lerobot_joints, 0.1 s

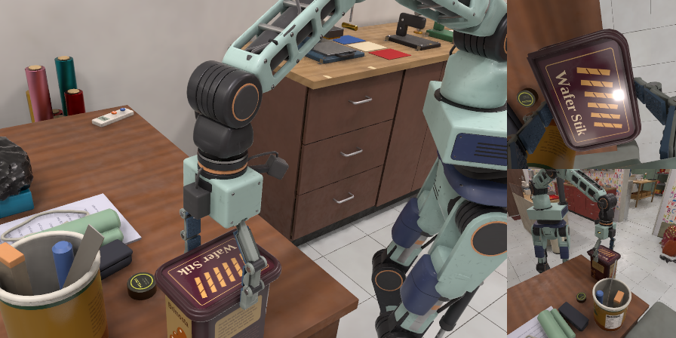R joints -42 64 17 55 -18 63 7, 463 501 932, 1 -1 -100, -78 63 -1, 120. Torso joints 438. Camera 351 1015 1409, 12 -86 -49, -99 -16 5
{"j1.pos": -41.9, "j2.pos": 64.1, "j3.pos": 16.9, "j4.pos": 54.7, "j5.pos": -18.0, "j6.pos": 63.4, "j7.pos": 6.8, "grip.pos": 87, "t1.pos": 437.7}

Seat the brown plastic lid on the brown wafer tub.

{"j1.pos": -41.7, "j2.pos": 63.6, "j3.pos": 16.9, "j4.pos": 56.1, "j5.pos": -18.0, "j6.pos": 61.9, "j7.pos": 6.9, "grip.pos": 81, "t1.pos": 437.7}
